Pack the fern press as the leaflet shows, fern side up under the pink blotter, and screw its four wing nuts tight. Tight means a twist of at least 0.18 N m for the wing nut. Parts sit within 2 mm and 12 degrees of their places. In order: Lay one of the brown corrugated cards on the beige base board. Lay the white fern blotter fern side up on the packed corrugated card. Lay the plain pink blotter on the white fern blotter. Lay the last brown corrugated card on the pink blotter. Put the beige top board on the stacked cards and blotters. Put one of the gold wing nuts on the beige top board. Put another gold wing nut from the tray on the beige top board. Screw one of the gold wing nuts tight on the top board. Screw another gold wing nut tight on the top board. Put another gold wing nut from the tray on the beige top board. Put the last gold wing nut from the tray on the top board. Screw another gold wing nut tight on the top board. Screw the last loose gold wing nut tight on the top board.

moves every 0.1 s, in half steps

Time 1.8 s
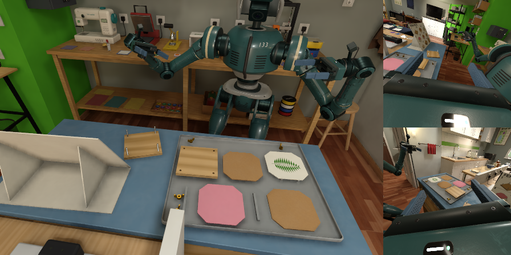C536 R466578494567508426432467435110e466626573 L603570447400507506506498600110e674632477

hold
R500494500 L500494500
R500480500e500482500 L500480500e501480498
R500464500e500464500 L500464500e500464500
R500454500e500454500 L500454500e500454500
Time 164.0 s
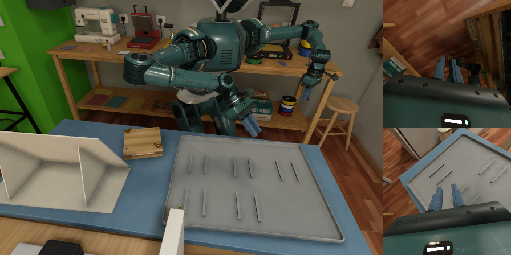C536 R567618409559567455439500421022e462564417 L648628497500600500426500432014e661562570

B505507530
B503504518
hold
hold
hold
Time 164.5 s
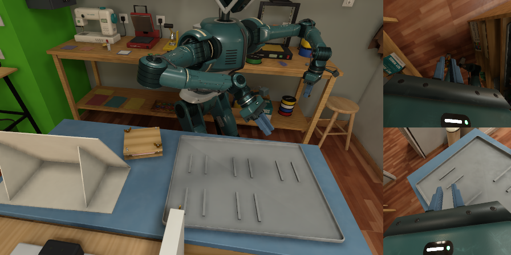C536 R576618411561567458444500417022e472564414 L653628504500600500431500428014e661562578

hold
hold
R483506487510508501500
R463514474520518501500
R441520456532528502500
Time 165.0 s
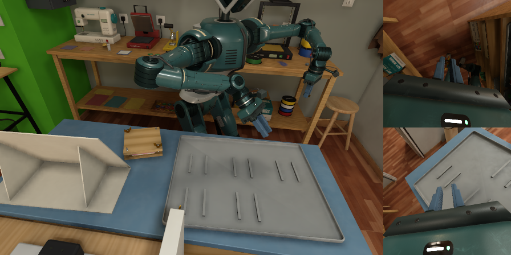C536 R573619409559570459439505421022e468565415 L653628504500600500430500428014e661562578

R425526445540536504500
R415530439544542505500
R415532439544544507500
R415530439542544507500
R415530439539546510500
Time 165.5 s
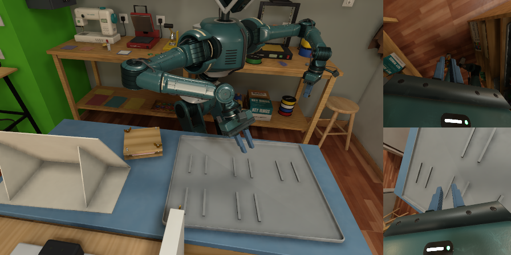C536 R552626394542586470415525453022e455571424 L653628504500600500430500428014e661562578

R414528440536548512500
R416526441534548513500
R414522440531550514500
R413516438529552516500
R414512440527552517500
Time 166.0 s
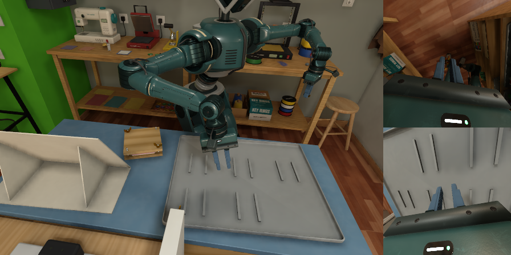C536 R530632378521596484402522502022e454571425 L653628504500600500430500428014e661562578

R416512441524552519500
R416518441522548518500
R418524441519540515500
R418532441512530511500
R424536443506522510500
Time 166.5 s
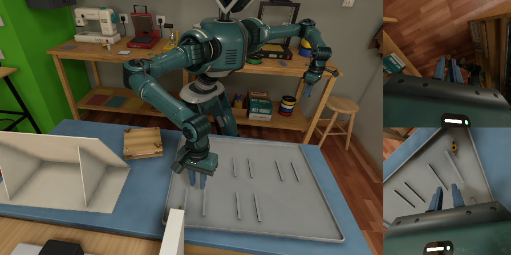C536 R510637364505600497409506540022e458570421 L653628504500600500430500428014e661562578

R438534453504514509500
R455526466502510507500
R476514481
hold
hold
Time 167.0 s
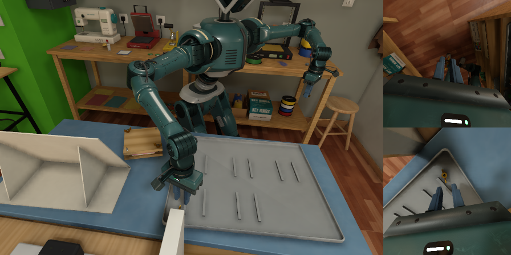C536 R499643356500600500413500549022e462570419 L653628504500600500430500428014e661562578

hold
hold
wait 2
R498500493500520500500e508492494 Le499500502
R498500485501540498500
R499498479501548498500
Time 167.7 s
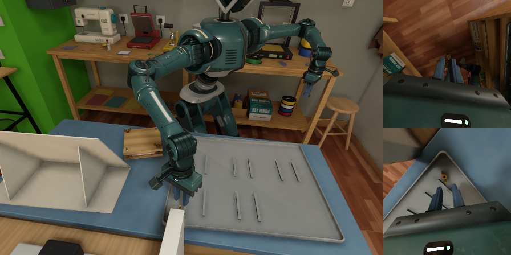C536 R498643354500600500420500561022e463569418 L653628504500600500430500428014e661562578

R498502483502546501500
R495508486500530500500
R492514490
R487520488
R483520485
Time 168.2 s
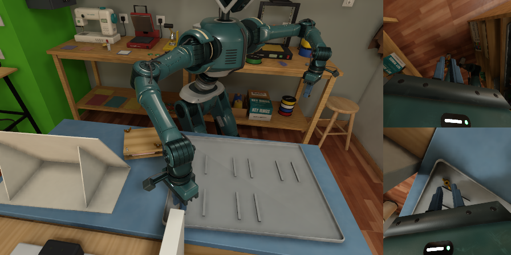C536 R497646351500600500436500577022e466569416 L653628504500600500430500428014e661562578

R486522490
R493522496
R499520498
R501516498
R500510500
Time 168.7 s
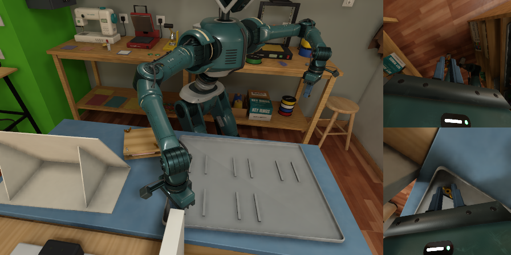C536 R495651349501600500435500576022e468571415 L653628504500600500430500428014e661562578

R500504500500500500487
R500500500
hold
hold
hold
R500500500500500500495
R500500500500500500504
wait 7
R500492500
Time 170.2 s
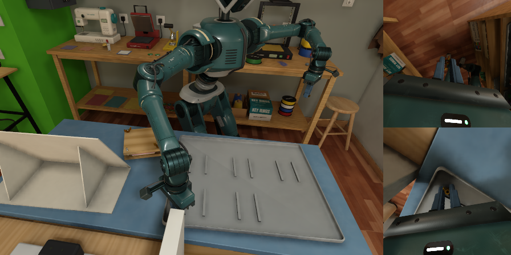C536 R495652349500600500435500576013e469571415 L653628504500600500430500428014e661562578

R500482500
R500466500
R501458502500498500500
R516464508500486500500 L495500495500494500500
R533478517500468500500 L490502489500486500500
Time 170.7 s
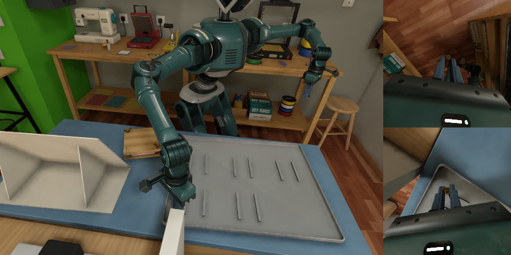C536 R496644350501600500433500574013e466569416 L652628504500600500432500427014e661562577

R553484528501448502500 L483504479500478500500
R567482536500432500500 L479504476500470500500
R574478540500426500500 L476504473500468500500
R576476542500424500500e509488496 L478504474500468500500
R576476541500424500500e514482495 L477504471500468500500
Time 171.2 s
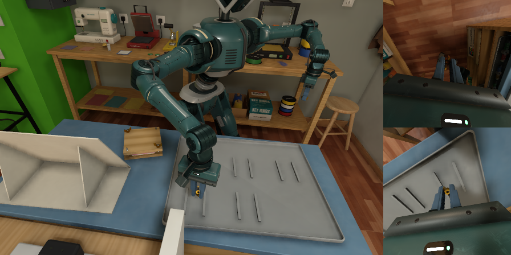C536 R510639358500600500405500532013e466568416 L648629498500600500449500414014e661562570

R576478541500424500500e519484490 L477504471498468499500
R574482540502426501500e521494489 L476504473498468499500
R574486540502424501500e526494488 L478502474500468500500
R576494541500424500500e530488487 L476504473500468500500
R576498541500424500500 L476504473500468500500
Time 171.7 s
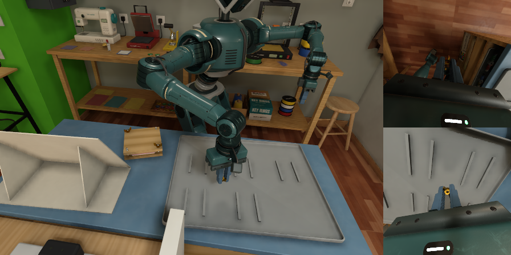C536 R532634369500600500410500457013e472565413 L641630490500600500479500402014e661562561

R576498541500426500500 L478504474500468500500
R574500540500426500500 L478504474500468500500e495494464
R574500540500424500500 L476504473500468500500
R576500541500422500500 L476504473498468499500
R574500540500424500500 L476504473498468501500
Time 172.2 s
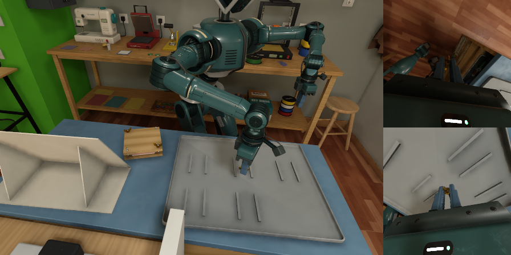C536 R551634380500600500457500410013e484563409 L635631484500600500508500400014e660561553

R576498541500424500500 L476504473499468502500
R574498540500426500500e558490490 L478504474500468500500
R574500540498426499500e560488493 L478504474500468500500
R576498541498424499500 L477504471500468500500
R574500542500424500500 L476504473500468500500
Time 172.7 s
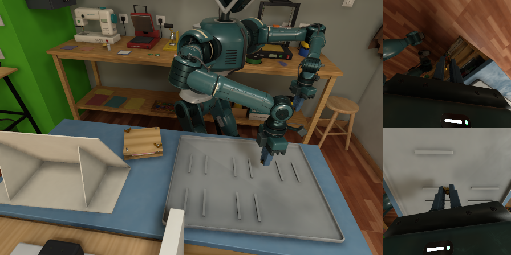C536 R571634390500600500523500403013e499561407 L629632477500600500536500407014e658561544

R574498540500424500500 L478504472500468500500
R574500540500424500500 L478504474500468500500
R578498541500424500500 L476504473500468500500
R578500541500430500500 L474504473498470499500
R583502544498440499500 L473504468498474499500
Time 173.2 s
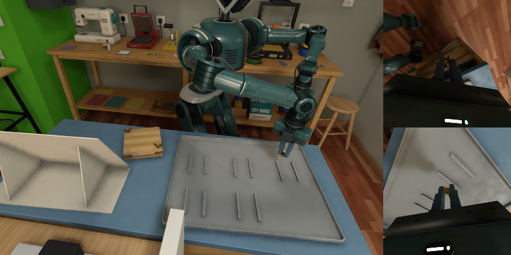C536 R591634401500600501579501438013e517562407 L623633469500600500561500421014e655562535

R591504548498450499500e588504521 L474504466500480500500
R598506552500458500500e596506529 L470506465500482500500
R596506552500464500500e592506536 L472506466500484500500
R577506545500472500500 L477504471500488500500
R556502531499480498500 L483502479500492500500e486498476
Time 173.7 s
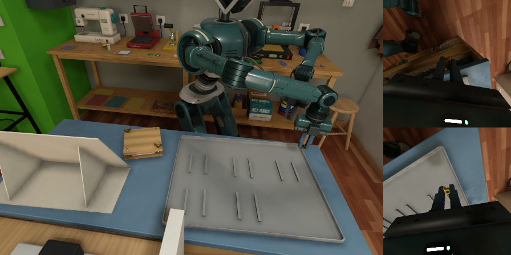C536 R613636414499600501596501471013e540564415 L616635461500600500573500432014e650564525

R531500516 L488500489e493496488
R511500505501496498500 Le497498495
hold
R500500500500500500500
B499499499
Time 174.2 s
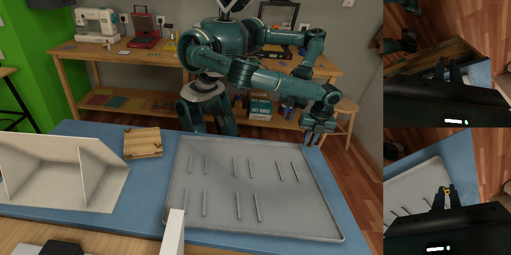C536 R617636416500600501597500476013e544564417 L614635460500600500574500433014e649563524

R500500500 B495496495
B486490487
B475483477
B465476469
B457471462
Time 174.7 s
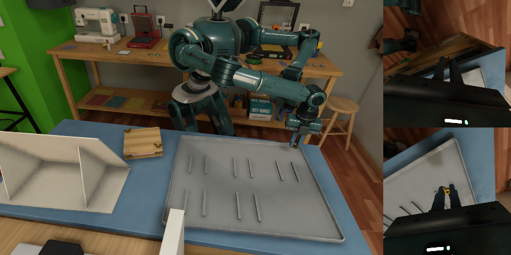C536 R600636413500600500595500470013e526564418 L599635457500600500570500429014e638563519

B453468458
B451468456
B451468457
B454469459
B460473464
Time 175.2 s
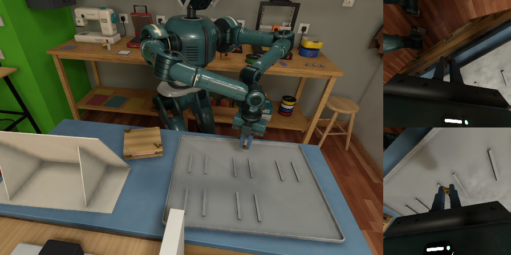C536 R551636411501600500590500456013e479564427 L557635455500600500558500419014e605563510

B468478470
R502502499499500502500 B477484479
B487491488
B496497495
B498496496
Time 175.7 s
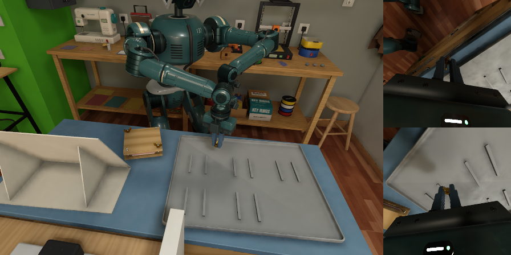C536 R529636413500600500586500450013e459564434 L538635456501600500553500415014e590563507

R502500501 B496490492
B492482486
B489477481
B487473477
B485469474
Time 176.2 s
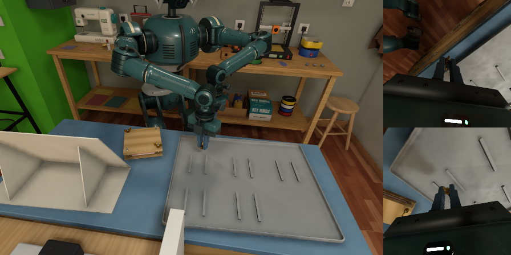C536 R513636409500600500584500445013e443564434 L524635452500600500548500412014e578563501

B484466472
B483464471
B482463469
B482463469
B482464469
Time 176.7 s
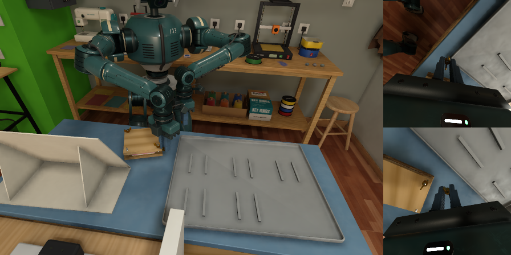C536 R477636406500600500577500437013e411564438 L493635447500600500538500408014e552563490

B483466471
B485469473
B487472477
B489476480
B491481484
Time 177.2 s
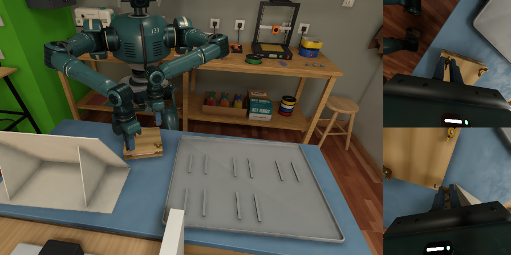C536 R447636406500600500571500430013e384564445 L466635446500600500530500405014e529563483

B494486488
B497492494
hold
hold
hold
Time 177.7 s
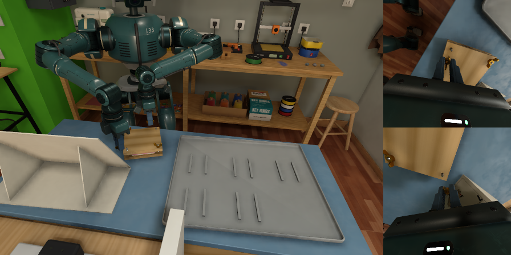C536 R440636407500600500570500428013e377564446 L460635446500600500528500404014e523563482

R500500500
hold
hold
hold
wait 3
R509506513 L510504501
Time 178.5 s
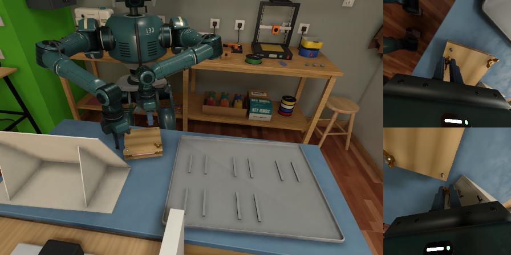C536 R440636407500600500570500428013e377564446 L460635446500600500528500404014e523563482

R518510525 L519510499
R523514531 L525512500
R522512528 L523512500
R513512520 L515510500
R504508507 L506508500
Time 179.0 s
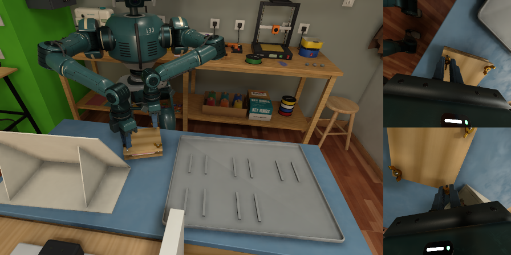C536 R444639413500600500570500428013e379565446 L465637446500600500528500404014e527564484

R500508500 L502506499
R500508500 L500508500
R500508500 L500508500
R500506500 L500506500
R500504500 L500506500
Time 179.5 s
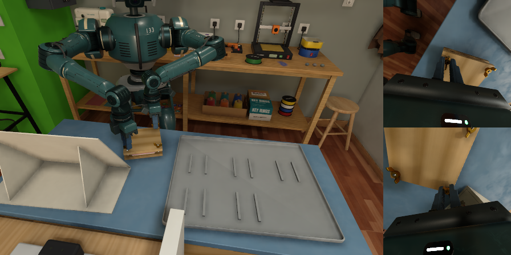C536 R444641413500600500570500428013e379566446 L465639446500600500528500404014e527565483

R500504500 L500508500
R500504500
hold
hold
R502506501 L500502500
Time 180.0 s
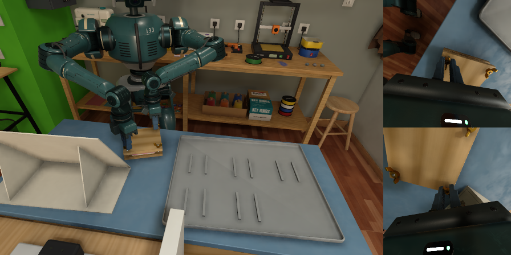C536 R444641413500600500569500428013e379566446 L465640446500600500528500404014e527566483

R502508501500500500515 L500504500
R502506501500500500507 L500504500
hold
hold
R498500499 L500500500500500500515
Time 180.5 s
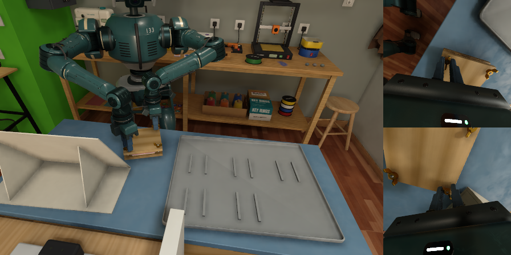C536 R444642413500600500569500428020e380566446 L465641446500600500528500404014e527566483

R495500497 L500500500500500500506
R491498494
R493498494
R497496497500500500491 L502498501500500500491
hold
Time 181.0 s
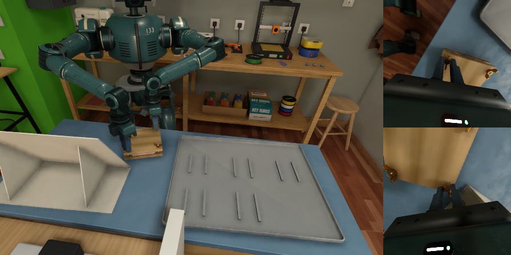C536 R443642412500600500569500428016e379566446 L465641446500600500528500404014e527566483

hold
hold
R500498500500506500500 L500496500500504500500
R500498500500540500500 L500496500500522500500
R500498500501578498500 L500498500500544500500
